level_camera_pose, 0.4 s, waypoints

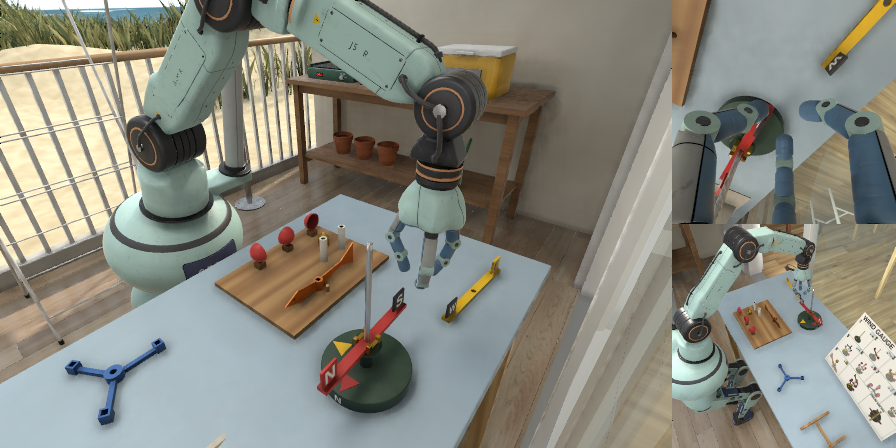R 123 358 461, -6 100 0, 79 4 -62, 33, tips 0 -25 147, 21 12 146, -21 13 146. Base. Camera 1240, -1 51 86, 100 2 0
R531589365494600500579504438033t500500500i500500500m500500500 B500500500

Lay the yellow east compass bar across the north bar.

R559589387498600500575501433033t500499499
